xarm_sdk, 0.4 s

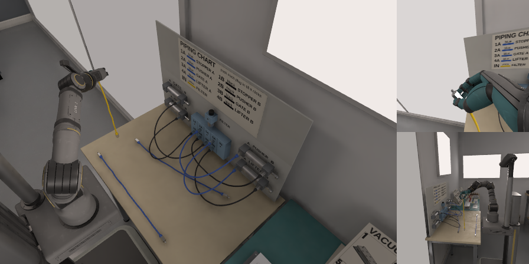R 368 275 402, 9 80 -59, 99 -13 -2, 8, tips 13 29 104, 19 50 105, 4 50 105. Base. Camera 108 -642 1058, 43 50 -75, 76 -65 1
arm.set_servo_cartesian([368.0, 274.6, 402.2, -177.7, -53.8, 80.6])
arm.set_gripper_position(83)
arm.move_thumb(13.4, 29.2, 104.2)
arm.move_index(18.8, 49.8, 105.0)
arm.move_middle(3.7, 49.7, 104.5)
base.move(0.0, 0.0, 0.0)

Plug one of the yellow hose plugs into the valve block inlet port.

arm.set_servo_cartesian([379.9, 203.9, 402.6, -177.9, -48.6, 82.2])
arm.set_gripper_position(0)
arm.move_thumb(16.4, 52.1, 94.2)
arm.move_index(17.4, 36.6, 100.1)
arm.move_middle(4.2, 41.7, 100.9)
base.move(-0.1, 0.0, 0.0)
